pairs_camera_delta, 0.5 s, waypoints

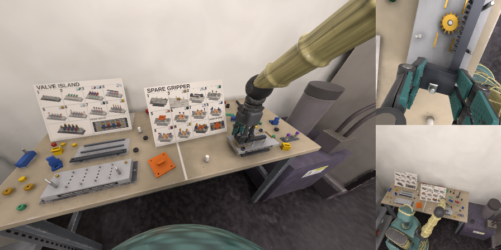R 246 49 578, 0 78 62, 25 61 -76, 48. Base. Camera 502, 0 -78 -63

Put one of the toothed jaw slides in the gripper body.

position x=+0 y=+1 z=+1 rotation rx=+0.1 ry=+0.3 rz=-0.3 grip=-10 | base forward=+0 left=+0 turn_left=+0.0
